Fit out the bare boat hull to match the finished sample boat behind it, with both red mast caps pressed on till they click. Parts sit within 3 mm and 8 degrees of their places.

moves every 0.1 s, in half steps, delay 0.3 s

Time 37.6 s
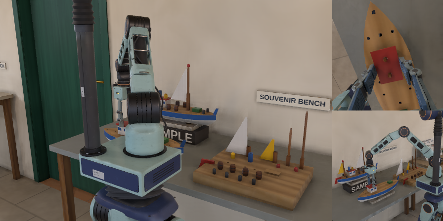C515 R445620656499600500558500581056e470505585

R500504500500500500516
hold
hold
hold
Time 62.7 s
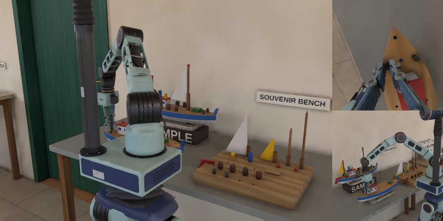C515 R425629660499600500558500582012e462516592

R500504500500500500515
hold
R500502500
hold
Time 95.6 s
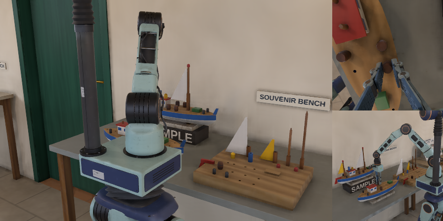C515 R477628649499600500557500582023e483501581

R500516500
R500512500
R500504500
hold
hold
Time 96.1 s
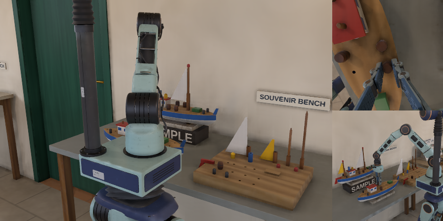C515 R477630649499600500557500582023e482502582

R500502500500500500515
hold
R500502500
hold
hold
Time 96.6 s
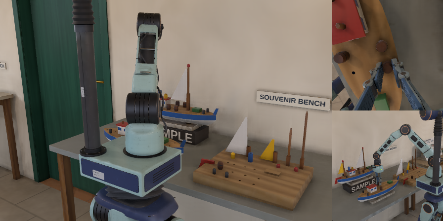C515 R477630649499600500557500582031e482502582

hold
R500480500
R502462500
R510456491
R520464481
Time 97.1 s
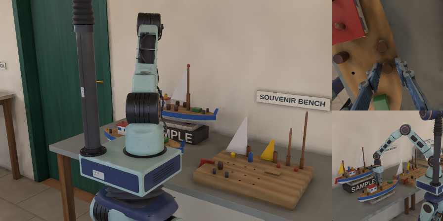C515 R477630648499600500557500582038e482501581

R540474463
R560482444
R575488430
R580492424500500500504
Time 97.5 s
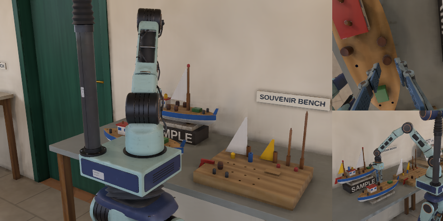C515 R480621646499600501557500582038e484496575

R580494424
R578496425
R578498425498500499497
R580498424
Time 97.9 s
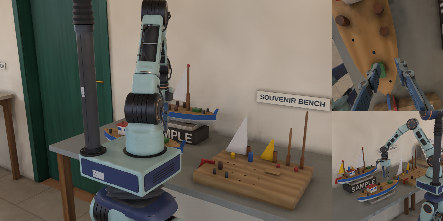C515 R496619630499600501557499582039e490489563

R580498424
R577500423498500500500
R578504425
R580504424
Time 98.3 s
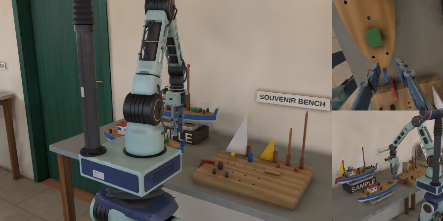C515 R513618614499600501557500582039e495485553

R580506424
R577508427
R577514427
R573522428
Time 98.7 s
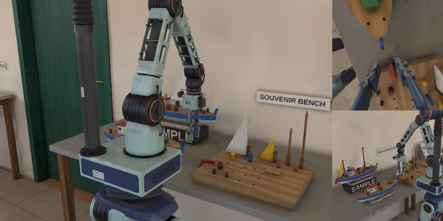C515 R530619597498600501557500582039e500484546

R564536436
R552548452e543518516
R532548471
R516542488
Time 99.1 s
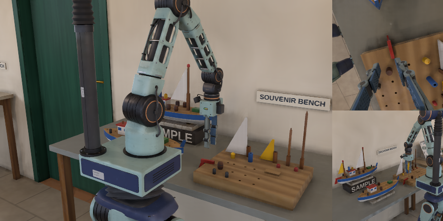C515 R546623581498600501557500582039e508485544

R503526497
R500514500
hold
R500502500
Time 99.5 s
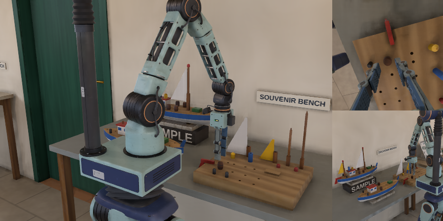C515 R552632576498600500557501582039e515489547

hold
hold
hold
R500514500
R500530500
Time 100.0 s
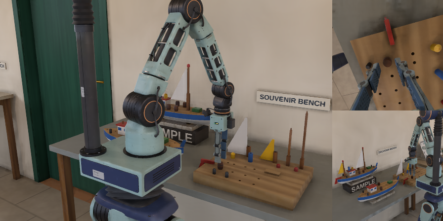C515 R552634576499600500557500582039e515489548

R500538500
R500536500
R500522500
hold
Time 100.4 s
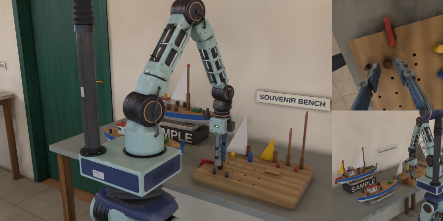C515 R552639576499600500557501582039e518492551

hold
R500500500500500500474
R500500500
hold
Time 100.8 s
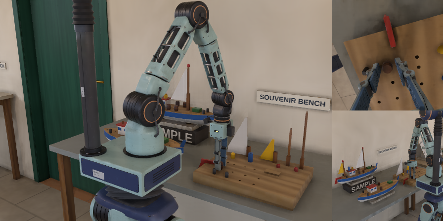C515 R552642576499600500557500582039e520494552

hold
hold
hold
hold
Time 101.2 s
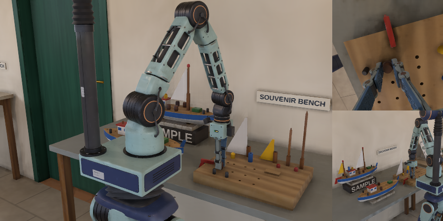C515 R552642576499600500557500582023e520494552

hold
R500484500
R498468500
R484462504
R468466510
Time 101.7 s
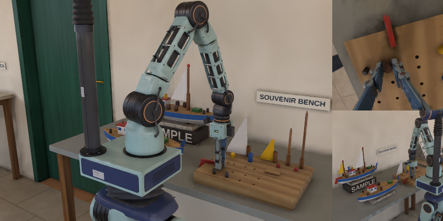C515 R552641576499600500557501582023e519493551

R443470520
R421474532
R411476541
R408478546
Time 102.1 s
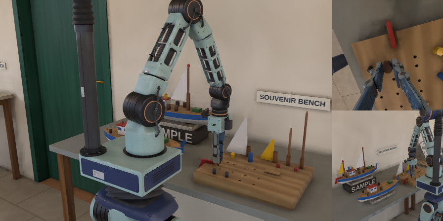C515 R547634578499600500557500582023e511488548

R409480550
R412480551
R410480554
R413482555
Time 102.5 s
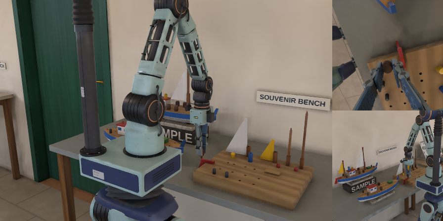C515 R528628586500600500557500582023e499484549

R415484556
R416484558
R415484556
R415484556
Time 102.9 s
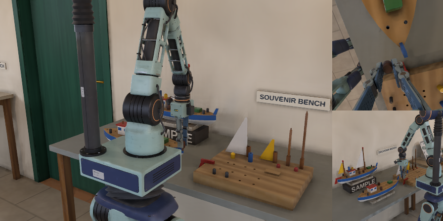C515 R509624598500600500557500582023e491483550

R416486558
R416486558e469508526
R416488558
R418490558
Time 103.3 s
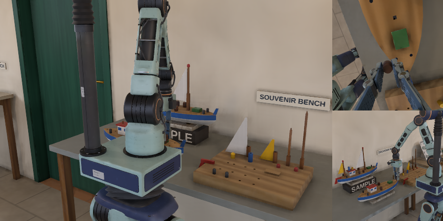C515 R491621611500600500557500582023e485484555

R423494554
R432500548
R454510532
R476516518
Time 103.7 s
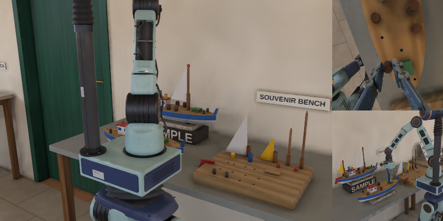C515 R473618623499600500557501582023e479487562

R491514506
R499508502
hold
hold
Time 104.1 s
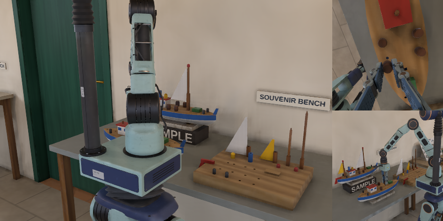C515 R464620630499600500557501582023e476490567

hold
R500512498
R501522498
R501522498
